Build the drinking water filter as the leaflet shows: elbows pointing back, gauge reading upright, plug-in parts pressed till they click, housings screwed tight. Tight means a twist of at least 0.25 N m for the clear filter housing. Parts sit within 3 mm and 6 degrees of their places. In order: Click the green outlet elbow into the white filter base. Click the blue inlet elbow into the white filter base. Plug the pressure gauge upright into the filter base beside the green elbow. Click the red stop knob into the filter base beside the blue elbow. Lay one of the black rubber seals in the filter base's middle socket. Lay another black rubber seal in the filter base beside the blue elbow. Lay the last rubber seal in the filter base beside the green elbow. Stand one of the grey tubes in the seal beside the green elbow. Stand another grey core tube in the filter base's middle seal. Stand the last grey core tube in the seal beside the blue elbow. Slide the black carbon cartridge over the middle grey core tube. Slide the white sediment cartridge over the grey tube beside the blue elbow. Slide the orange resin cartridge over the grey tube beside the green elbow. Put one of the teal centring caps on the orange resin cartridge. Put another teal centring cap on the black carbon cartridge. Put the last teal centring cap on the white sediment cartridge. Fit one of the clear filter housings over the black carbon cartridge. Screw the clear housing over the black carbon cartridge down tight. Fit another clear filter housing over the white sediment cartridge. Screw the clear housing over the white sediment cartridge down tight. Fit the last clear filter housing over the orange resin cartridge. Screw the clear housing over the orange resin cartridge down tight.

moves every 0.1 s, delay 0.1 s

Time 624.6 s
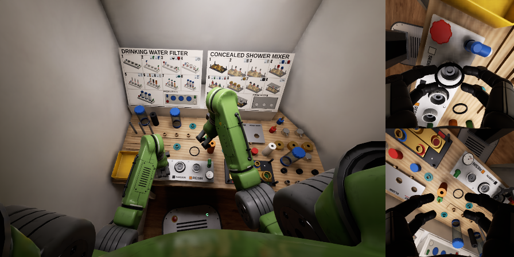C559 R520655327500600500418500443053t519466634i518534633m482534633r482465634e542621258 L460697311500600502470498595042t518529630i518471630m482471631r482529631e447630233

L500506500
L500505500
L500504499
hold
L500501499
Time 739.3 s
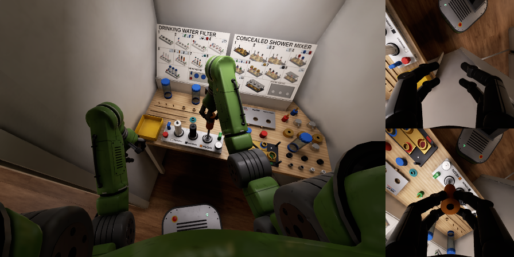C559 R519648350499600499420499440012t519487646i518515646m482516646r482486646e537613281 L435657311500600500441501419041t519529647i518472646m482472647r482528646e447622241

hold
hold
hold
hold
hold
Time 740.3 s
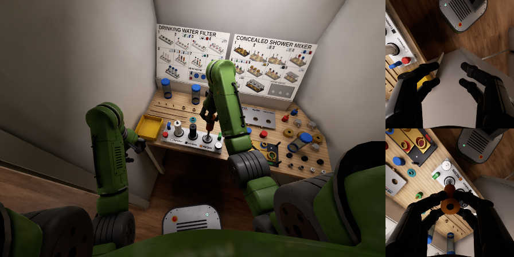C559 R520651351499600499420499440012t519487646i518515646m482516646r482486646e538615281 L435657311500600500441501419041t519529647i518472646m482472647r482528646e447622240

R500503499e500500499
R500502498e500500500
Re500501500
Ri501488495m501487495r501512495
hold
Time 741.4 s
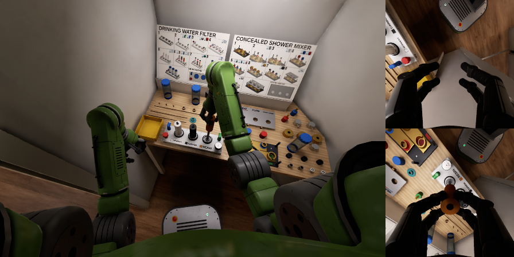C559 R519651351499600499420499440012t519487646i518515646m482516646r482486646e538614280 L435658311500600500441501419041t519529647i518472646m482472647r482528646e447623240

R500502498
R500504499
R500503500
R500503499
hold
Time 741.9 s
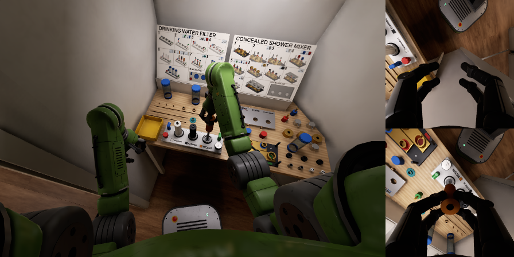C559 R519652351499600499420499440012t519487646i518515646m482516646r482486646e538615281 L435658311500600501441501419041t519529647i518472646m482472647r482528646e447623241

R501502499
hold
hold
hold
R500499499
R500497498
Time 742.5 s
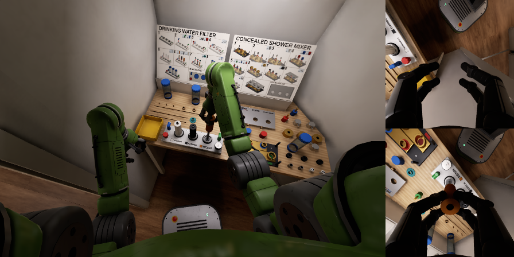C559 R519652351499600499420499440012t519487646i518515646m482516646r482486646e538614281 L435658311500600501441501419041t519529647i518472646m482472647r482528646e447623241

R500496499
R501497499
R501500499
R501503498
R501504499
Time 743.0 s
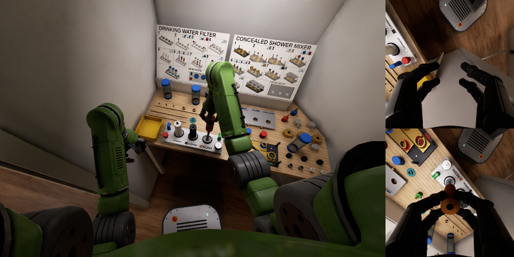C559 R519652351499600499420499440012t519487646i518515646m482516646r482486646e538614280 L435658311500600501441501419041t519529647i518472646m482472647r482528646e447623240

R500503499t499509496i501488496m501487495r501512496
hold
R500500499
hold
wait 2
R501507498501500499500
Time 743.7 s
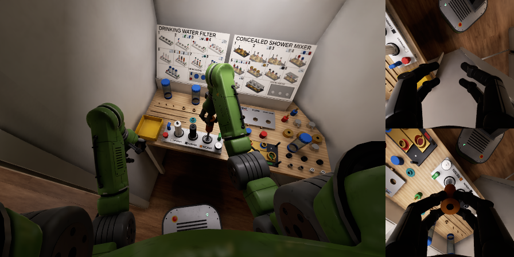C559 R519653351499600499420499440012t519487646i518515646m482516646r482486647e538615280 L435658311500600501441501419041t519529647i518472646m482472647r482528646e447623240

R501516497502500499500i501488495m501487495r501512495
R500526498i501488495m501487495r501512495
R499533499i501488495m501487495r501512495
R499537499i501488496m501487495r501512495
R500536499i501488496m501487495r501512495
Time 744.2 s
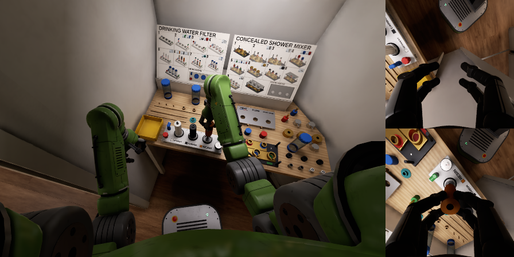C559 R519668351500600500420500439012t519487646i518515646m482516646r482486646e538624278 L435658311500600501441501419041t519529647i518472646m482472647r482528646e447623240

R501530499i501488496m501487495r501512495
R502522499i501488495m501487495r501512495
R501515499i501488495m501487495r501512495
R500510499i501488495m501487495r501512495
R500505499i501488496m501487495r501512496
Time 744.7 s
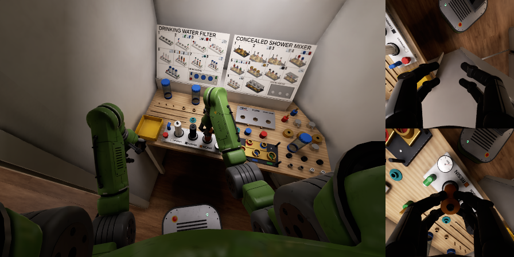C559 R519679351500600500420500440012t519487646i518515646m482516646r482486646e538629276 L435658311500600501441501419041t519529647i518472646m482472647r482528646e447623240

Ri501488496m501487495r501512496
Ri501488495m501487495r501512495
Ri501488495m501487495r501512495
Ri501488495m501487495r502512495
Ri502488496m502487495r502512495
Rt499507497i501491497m501490497r501509497
Rt500502499i500497499m500497499r500503499
Rt500499500i500501500m500501500r500499500
Rt500499500i500501500m500501500r500499500
Rt500498500i500502500m500502500r500498500
Rt500498500i500502500m500502500r500498500
Rt500493500i500506500m500506500r500494500
Rt499487500i500513500m500513500r500487500
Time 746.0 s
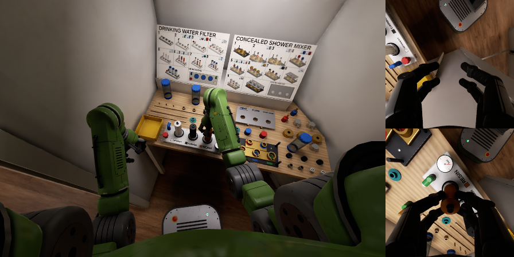C559 R519680351500600501420500440019t519484647i518518646m482519646r482483647e538630276 L435658311500600500441501419041t519529647i518472646m482472647r482528646e447623240

Ri500511500m500511500r500489500
Ri500505500m500505500r500493500
hold
Rm500498500
hold
R500493499m500499500
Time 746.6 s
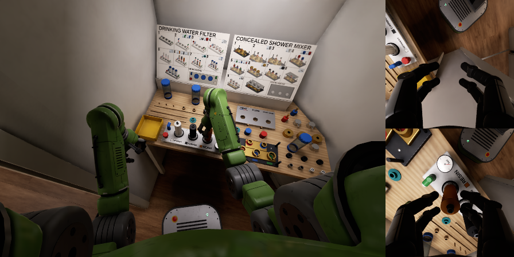C559 R519680351500600501420500440041t518472647i518528646m482528647r482472647e538630276 L435658311500600500441501419041t519529647i518472646m482472647r482528646e447623240

R501485500
R503476500500502500500
R507473501500504500500
R517480506500510500500
R528493511499517500500
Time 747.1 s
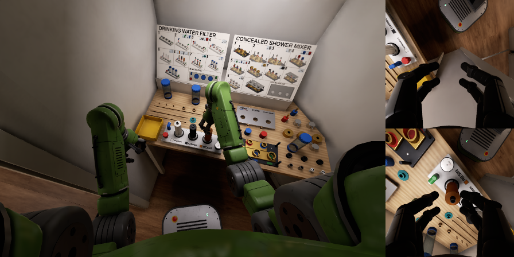C559 R523669352500600501416501445041t518472647i518528646m482528646r482471647e539626278 L435658311501600501441501419041t519529647i518472646m482472647r482528646e447623240

R537506515499523500500
R542516518499526500500
R544522519500526499500
R544524518500526499500
R544524517501526500500
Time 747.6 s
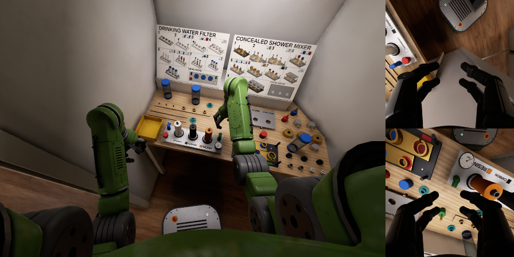C559 R544678361500600499401500488041t518472647i518528646m482528646r482471647e545628286 L435658311500600501441501419041t519529647i518472646m482472647r482528646e447623240

R543524516501525500500
R541527516501524499500
R537529516501522499500
R527531511501516500500
R515531506501509500500
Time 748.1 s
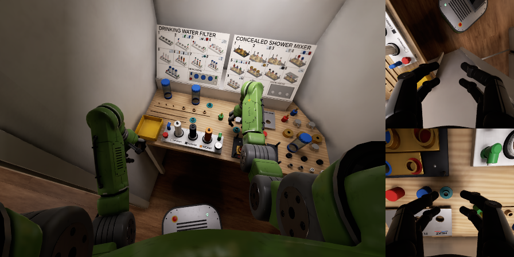C559 R564693370499600499404500528041t518471647i518528646m482528646r482471647e552627294 L435658311500600501441501419041t519529647i518472646m482472647r482528646e447623240

R505526501
R501518499
R499509498
hold
hold
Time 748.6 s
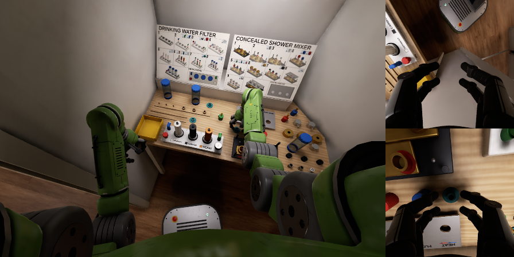C559 R566701370500600499405500531041t518471647i518528646m482528646r482471647e553628295 L435658311500600501441501419041t519529647i518472646m482472647r482528646e447623240

hold
hold
R498504500t500501500i500499500m500499500r500502499e499507500
R497508500t500505499i500493499m500493499r500508498e498507500
R497511499t500502500i500498500m500498500r500503500
R498509500501501500500t500502500i500497500m500497500r500503500
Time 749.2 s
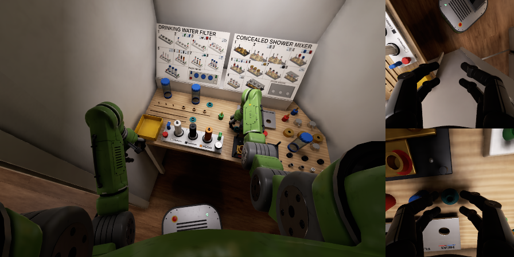C559 R565702371500600500405500530035t518474646i518525646m482525646r482476646e553628295 L435656311500600501441501419041t519529647i518472646m482472647r482528646e447621240

R499509498t500505499i500493498m500493498r500507498
R500506498t500501500i500500501m500501500r500499500
R500503499i500502501r500497501
hold
hold
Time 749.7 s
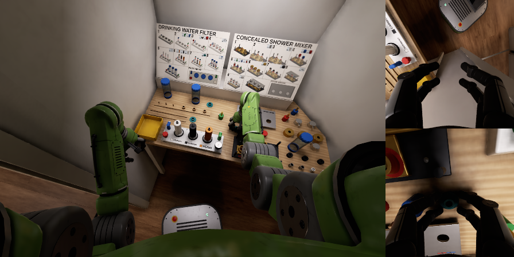C559 R564706371500600500405500531032t518476646i518524647m482524646r482476646e553629296 L435656311500600501441501419041t519529647i518472646m482472647r482528646e447621240

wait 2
Rt500505500i500494500m500495500r500506500
Rt500510500i500489500m500490500r500511500
Rt500511500i500488500m500489500r500512500
Rt500504500i500494500m500494500r500505500
Rt500502500i500498499m500499500
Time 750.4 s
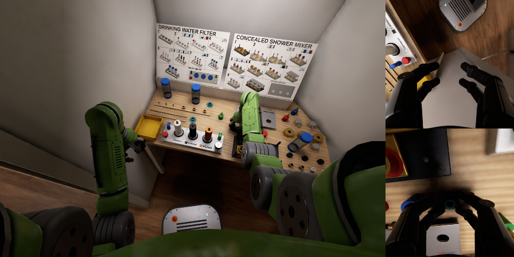C559 R564706371500600500405499531016t518485646i518516647m482518647r482483647e553629296 L435657311500600501441501419041t519529647i518472646m482472647r482528646e447621240

Rt500502499i500493497m500495498r500507497
Rt500506497i500488495m500490496r500512495
Rt500508497i500485494m500486495r500515494
Rt500508497
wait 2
R500493499
R500484499
R501470499
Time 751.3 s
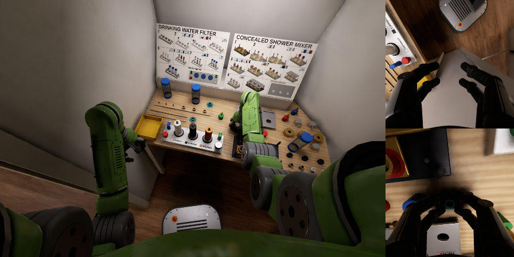C559 R564703371500600500405499531014t519487646i518516647m482516647r482483647e553629295 L435657311500600500441501419041t519529647i518472646m482472647r482528646e447621240

R500462498500499499500
R492457495500494499500
R481458491499489500500
R469461487499484500500
R461463485499480500500
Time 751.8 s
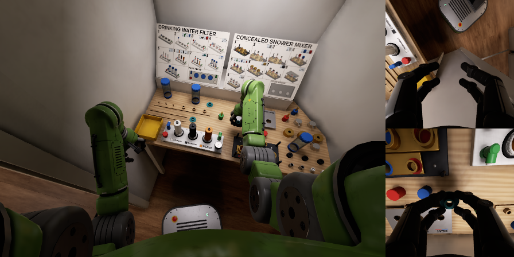C559 R558682367500600501402500517014t519486646i518516647m482516647r482483647e549628290 L435656311500600500441501419041t519529647i518472646m482472647r482528646e447621240

R458466483499478500500
R458469482499477501500
R458472481499476501500
R457473480499476500500
R457476481499476500500
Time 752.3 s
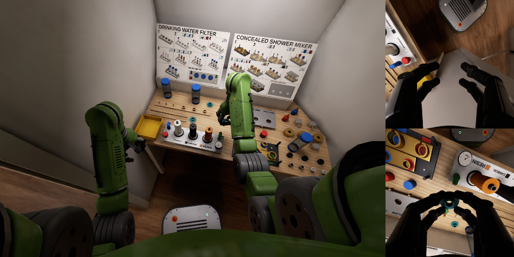C559 R536666358500600501403500476014t519486646i518516647m482516647r482483647e542625284 L435657311500600500441501419041t519529647i518472646m482472647r482528646e447621240

R458481482499476500500
R464493484499480501500
R473505487499485501500
R485512492499491500500
R494513497
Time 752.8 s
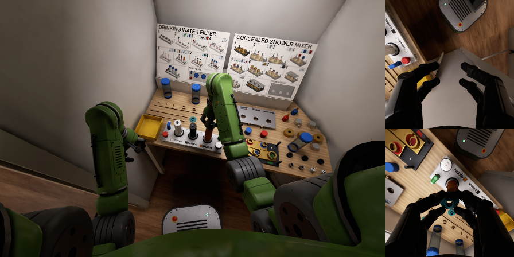C559 R520665351500600500415500447014t519486646i518516647m482516647r482483647e538624280 L435657311500600500441501419041t519529647i518472646m482472647r482528646e447621241

R499508499
R500503499
hold
hold
hold
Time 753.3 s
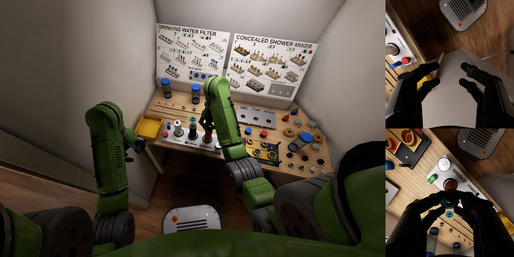C559 R519667351500600500415500447014t519486646i518516647m482516647r482483647e538626279 L435657311500600501441501419041t519529647i518472646m482472647r482528646e447621240

R499501498
R499503497
R499505498
R499505499
R499505499
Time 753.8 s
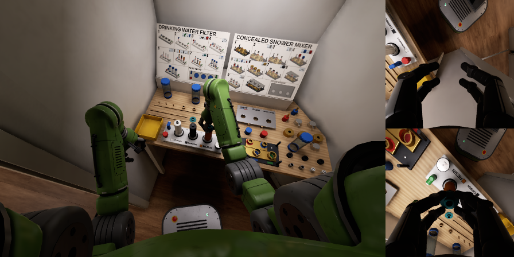C559 R519669351500600500415500447014t519486646i518516647m482516647r482483647e538627279 L435657311500600501441501419041t519529647i518472646m482472647r482528646e447621240

R500504498
hold
hold
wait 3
R500503499
R500506498
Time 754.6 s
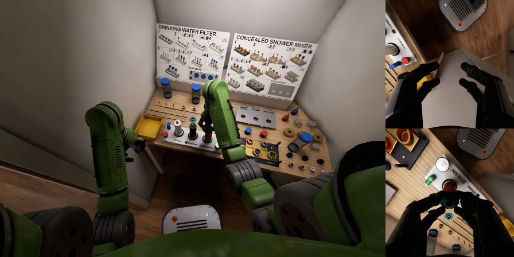C559 R519670351500600500415500447014t519486646i518516647m482516647r482483647e538627278 L435657311500600501441501419041t519529647i518472646m482472647r482528646e447621240

R500505498
hold
hold
Rt499505498i500487495m500490496r500514495
Rt499499499i500496497m500498498r500505497
Rt499491500i500506499m500506500r500496499
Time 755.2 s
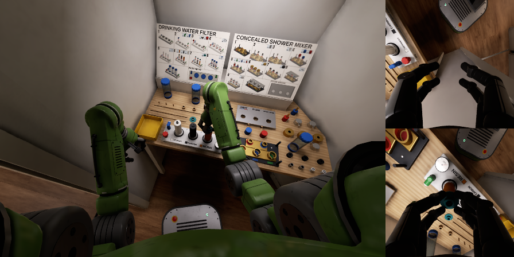C559 R519672351500600500415500447014t519486646i518516647m482516646r482482647e538628278 L435657311500600501441501419041t519529647i518472646m482472647r482528646e447621241

Rt499489501i500509500m500509501r500492500
Ri500510501m500510501r500491500
Ri500506500m500505500r500494500
Ri500502500r500498500
hold
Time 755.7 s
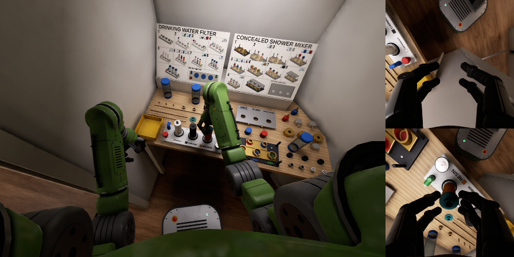C559 R519672350500600500415500447034t518475647i518525646m482525646r482474646e538628278 L435657311500600501441501419041t519529647i518472646m482472647r482528646e447621240

R500496499
R500490499r500501500
R501483501500503500500
R502477505500507500500
R503482513500515500500
R506495522500525500500
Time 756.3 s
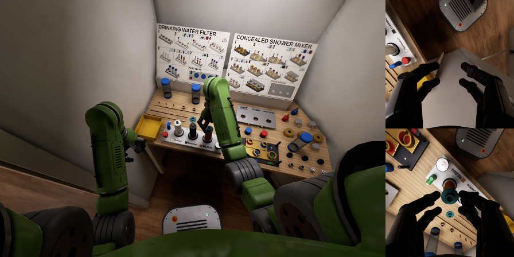C559 R519664352500600500412500453034t518475647i518525646m482525646r482475647e537624282 L435657311500600501441501419041t519529647i518472646m482472647r482528646e447621241

R508507529500532500500
R509515532500534500500
R509518530501533500500
R508517527501531500500
R506513521501525500500
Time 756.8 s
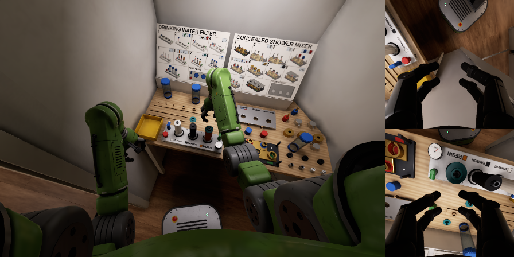C559 R523671367500600499400500508034t518475647i518525646m482525646r482475647e537625295 L435657311500600500441501419041t519529647i518472646m482472647r482528646e447621240

R504509514502517500500
R502505507502510500500
hold
hold
R500500499
